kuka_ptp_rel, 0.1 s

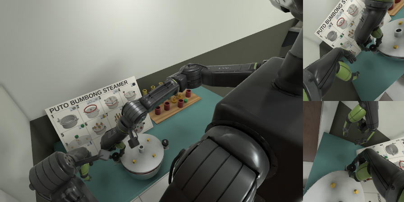R joints 76 -12 -93 80 53 -57 41, 382 261 933, 0 0 -100, 50 86 0, 13, tips 14 28 124, 15 66 125, 6 45 63, -10 43 56, -22 42 51. L joints 6 27 31 126 51 -108 -19, 370 367 971, 0 0 -100, -93 36 0, 36, tips 15 -21 124, 24 -72 125, 7 -72 125, -10 -40 66, -21 -39 60. Torso joints 463. Base. Camera 11 356 1470, 61 -49 -62, -66 -75 -6

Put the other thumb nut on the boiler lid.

R: GRIP(0.0)
L: GRIP(35.6)
